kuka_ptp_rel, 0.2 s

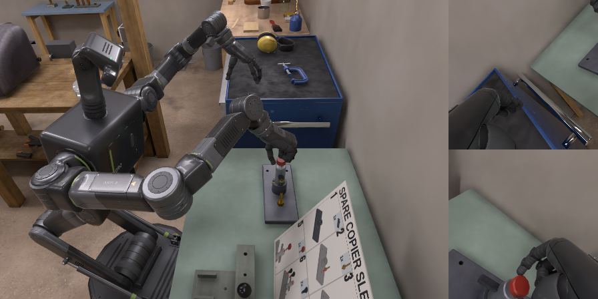R joints 108 1 -78 71 -118 83 -124, 600 102 970, 1 0 -100, 97 23 1, 20, tips 11 23 124, 21 70 125, 6 45 66, -10 42 59, -22 41 53. L joints 27 92 25 114 94 -93 25, 393 430 1058, 0 0 -100, -100 0 0, 96, tips 15 12 123, 21 -106 124, 4 -106 125, -13 -107 122, -28 -104 102. Torso joints 175. Base. Camera 681 -625 1617, -26 72 -64, 95 30 -6

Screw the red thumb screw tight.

R: GRIP(9.3)
R: SET_thumb({thumb_x -7.0, thumb_y 6.0, thumb_z 0.1})
R: SET_index({index_x 6.7, index_y -5.8, index_z 0.2})
R: SET_middle({middle_x 0.0, middle_y -0.1, middle_z 1.4})
R: SET_little({little_x 0.2, little_y 0.0, little_z 1.0})
